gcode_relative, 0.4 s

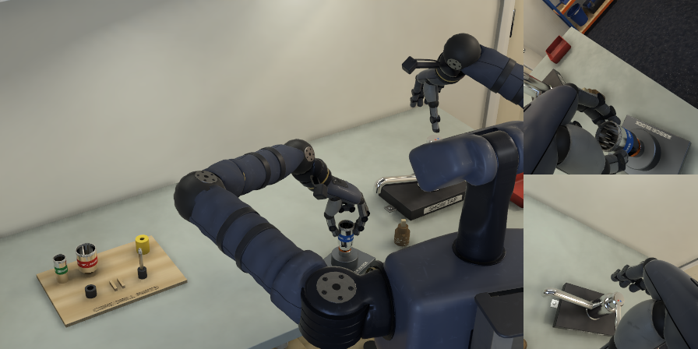R 640 -160 1170, 0 0 -100, 100 0 0, 96, tips 15 -12 123, 21 106 124, 4 106 125, -13 107 122, -28 104 102. L 537 48 967, -1 -1 -100, -2 100 -1, 28, tips 16 -27 124, 24 -70 125, 6 -70 125, -10 -40 64, -21 -39 57. Camera -918 562 2101, 82 -18 -54, -23 -97 -1

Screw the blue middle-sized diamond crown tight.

T1 G91 G1 X0.0 Y0.1 Z0.0
T2 G91 G1 X0.3 Y0.7 Z-0.8 A-0.1 B0.0 C-40.8 S13.2
T2 M100 (index) -0.3 2.3 -0.7
T2 M100 (middle) 0.0 1.2 -0.1
T2 M100 (ring) 0.1 0.1 -4.6
T2 M100 (little) 0.4 -0.7 -2.6
